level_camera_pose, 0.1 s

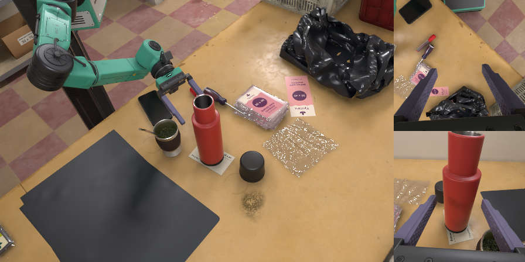R -92 693 603, 55 36 -76, -81 0 -58, 80. L -81 462 979, 0 100 0, -1 0 100, 80. Camera 856, -10 79 61, 99 12 0
R477673401555536424419500442080 L480616495500600500499500600080

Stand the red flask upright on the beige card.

R473666407554536424419500442080
